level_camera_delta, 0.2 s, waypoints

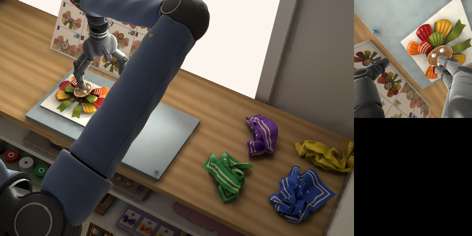R -145 1331 1417, 2 100 1, -92 3 -38, 120, tips 0 -72 177, 15 70 178, -15 71 178. Camera 1416, 6 73 68, 100 -8 0

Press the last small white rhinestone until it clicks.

R500495500t500500500i500501500m500500500
